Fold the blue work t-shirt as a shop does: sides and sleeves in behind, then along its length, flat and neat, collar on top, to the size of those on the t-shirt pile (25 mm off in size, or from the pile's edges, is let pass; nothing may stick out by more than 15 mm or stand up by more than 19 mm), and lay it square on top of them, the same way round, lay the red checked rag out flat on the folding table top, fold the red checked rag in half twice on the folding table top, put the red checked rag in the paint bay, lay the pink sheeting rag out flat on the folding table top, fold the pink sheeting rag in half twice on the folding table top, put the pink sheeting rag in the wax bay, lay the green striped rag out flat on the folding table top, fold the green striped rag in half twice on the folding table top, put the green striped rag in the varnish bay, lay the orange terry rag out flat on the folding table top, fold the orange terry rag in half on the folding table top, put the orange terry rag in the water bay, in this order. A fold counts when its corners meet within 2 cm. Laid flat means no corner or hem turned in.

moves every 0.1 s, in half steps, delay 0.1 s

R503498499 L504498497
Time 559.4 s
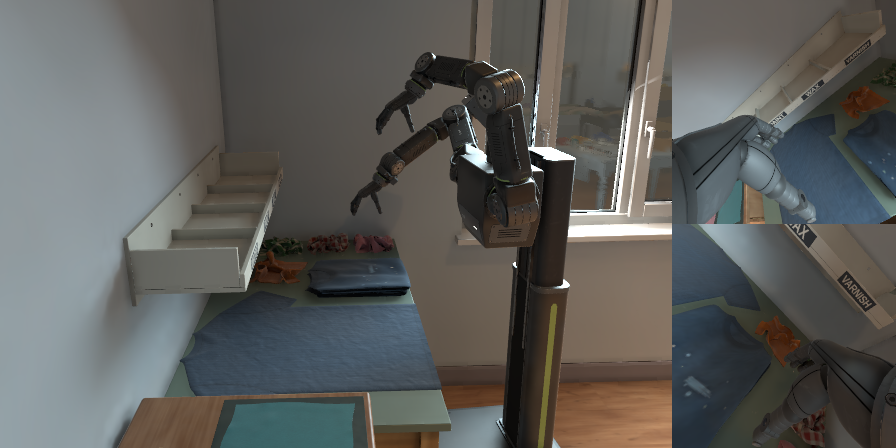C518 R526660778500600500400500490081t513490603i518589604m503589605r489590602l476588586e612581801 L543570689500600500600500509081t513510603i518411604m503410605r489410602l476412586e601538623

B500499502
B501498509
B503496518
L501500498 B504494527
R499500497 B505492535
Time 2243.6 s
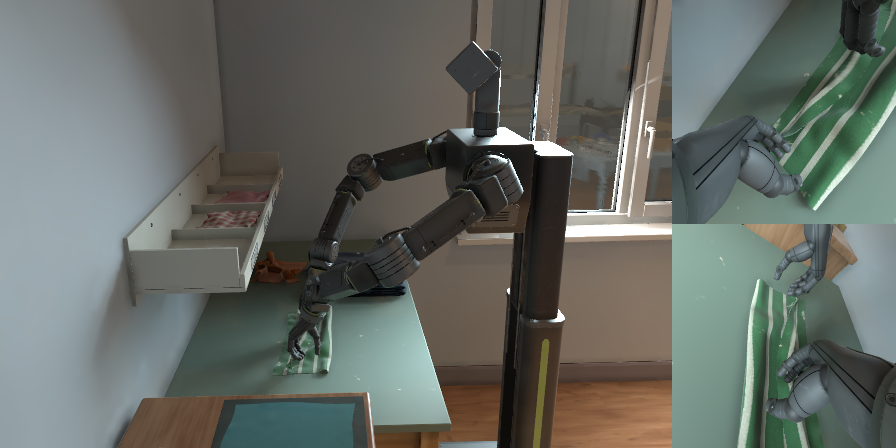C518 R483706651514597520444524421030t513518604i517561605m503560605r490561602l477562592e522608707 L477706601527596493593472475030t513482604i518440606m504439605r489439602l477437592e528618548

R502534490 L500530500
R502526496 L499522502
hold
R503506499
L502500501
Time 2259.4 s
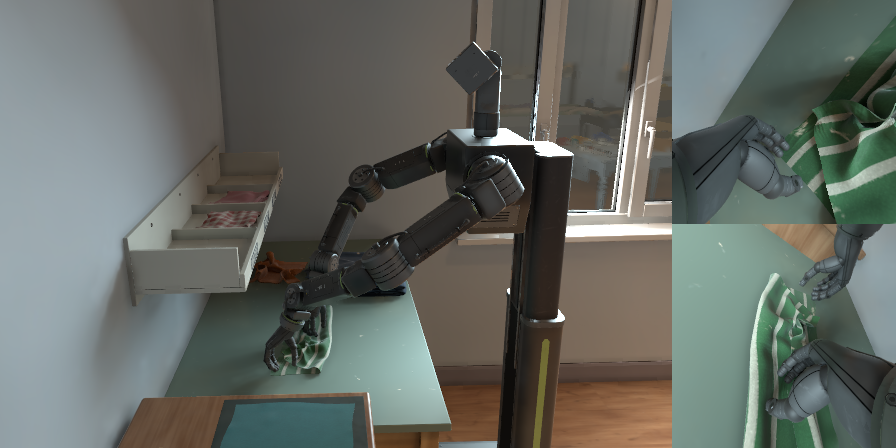C518 R483712650513597519444523421030t513518604i518560605m503560605r490561602l477562592e523614704 L461708597522596485596476486035t512484604i517435605m504437605r489437602l477435592e527623559

Ri499501501m500502501 L497466530506498511500
L497476539509496513500i500501500
L497484545510496516500
R504504502i500501500 L496488547512494517500
L497490549511494518500
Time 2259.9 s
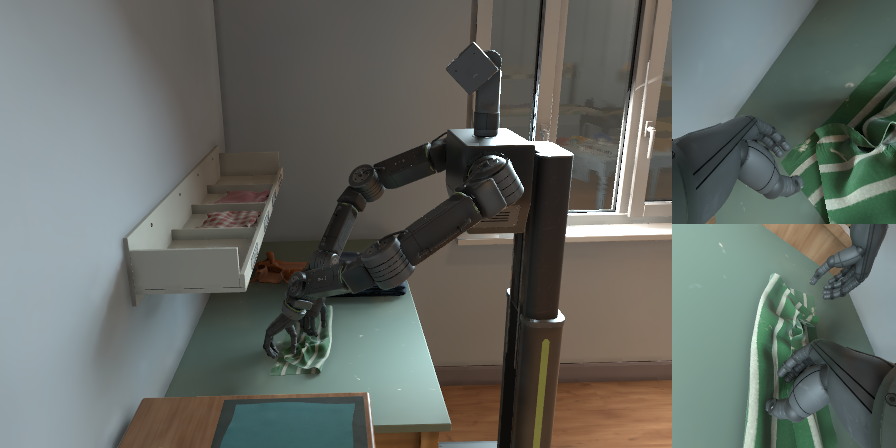C518 R483712650513597519444523421030t513518604i517560606m503561606r490561602l477562592e523614704 L460702605513599492598486487034t513484604i518438605m504437605r489437602l477435592e527623558

L496492547511494518500e501508516
Rm500502500 L497494545510496516500
L498496537509498513500
L500498529507498510500
L500498520505498509500
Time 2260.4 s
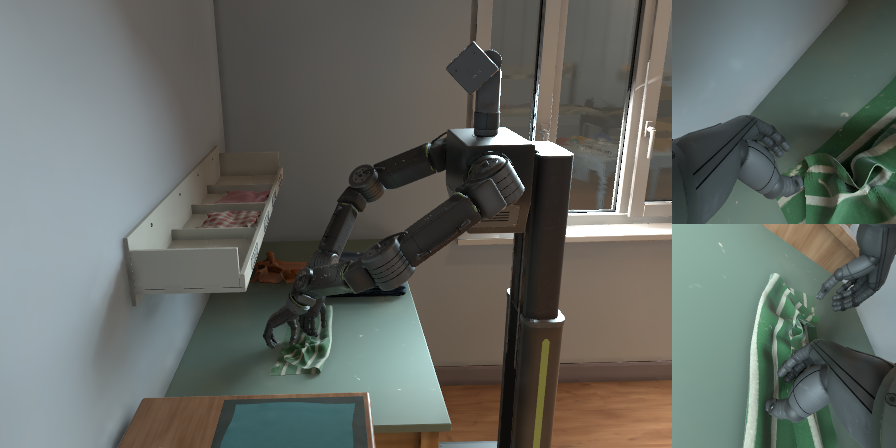C518 R483712650513597519444523421030t513518604i517560605m503561605r490561602l477562592e523614704 L458701614503600499599497490034t513484604i518438605m504437605r489437602l477435592e528625561

hold
hold
Ri501502500m500502501 L500498500500500500500
hold
hold
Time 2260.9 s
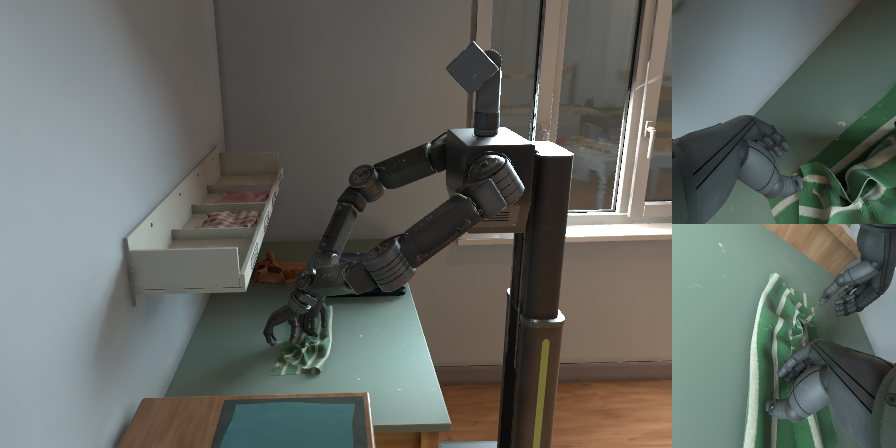C518 R483712650513597519444523421030t513518604i518561605m503561605r490561602l477562592e523614704 L458701615500600500600499491034t513484604i518438605m504437605r489437602l477435592e528625561

Ri500502501 L502498501500504500500
L502498501500508500500
L502500501499514497500
L502500501499520497500
L501500503498526495500
